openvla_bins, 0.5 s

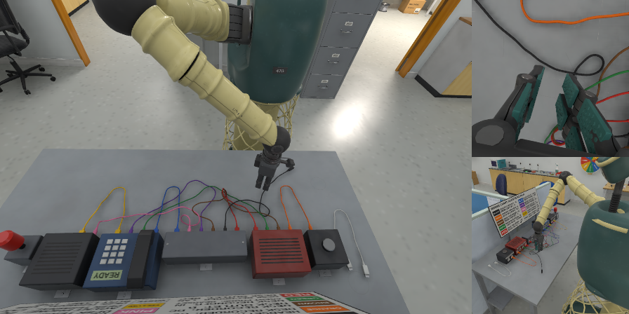R 108 96 821, -6 64 76, -33 71 -62, 29. Base. Camera 1593, 6 -64 -77

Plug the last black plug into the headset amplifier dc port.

173 105 161 133 80 71 63 128 128 128
